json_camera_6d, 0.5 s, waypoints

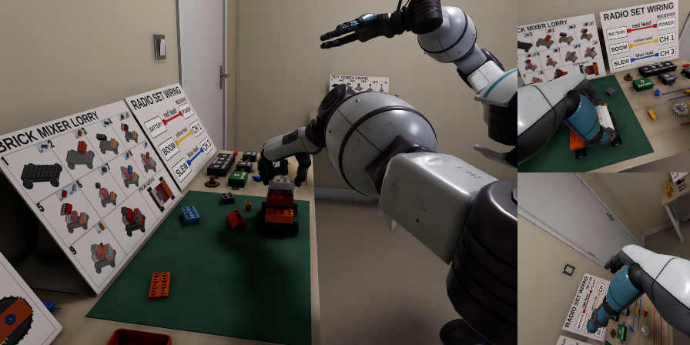R 225 -416 1027, -96 26 -9, -13 -14 98, 119, tips 21 -14 152, 30 130 154, 6 130 155. L 57 18 847, 0 72 69, 100 5 -5, 37, tips 23 -18 153, 22 -95 155, 9 -56 78. Base. Camera 414, 4 -94 -35
{"right": {"position": [0.225, -0.416, 1.027], "rotation": [-0.242, -0.955, -0.169, -0.126, -0.141, 0.982], "gripper": 0.119, "thumb": [0.021, -0.014, 0.152], "index": [0.030, 0.130, 0.154], "middle": [0.006, 0.130, 0.155]}, "left": {"position": [0.057, 0.018, 0.847], "rotation": [0.075, -0.692, 0.718, 0.997, 0.053, -0.053], "gripper": 0.037, "thumb": [0.023, -0.018, 0.153], "index": [0.022, -0.095, 0.155], "middle": [0.009, -0.056, 0.078]}, "base": [0.000, 0.000, 0.000]}

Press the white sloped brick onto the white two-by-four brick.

{"right": {"position": [0.225, -0.416, 1.028], "rotation": [-0.242, -0.955, -0.168, -0.126, -0.141, 0.982], "gripper": 0.119, "thumb": [0.021, -0.014, 0.152], "index": [0.030, 0.130, 0.154], "middle": [0.006, 0.130, 0.155]}, "left": {"position": [0.055, 0.025, 0.849], "rotation": [0.066, -0.688, 0.723, 0.998, 0.045, -0.048], "gripper": 0.022, "thumb": [0.025, -0.053, 0.146], "index": [0.026, -0.062, 0.147], "middle": [0.009, -0.056, 0.078]}, "base": [0.000, 0.000, 0.000]}
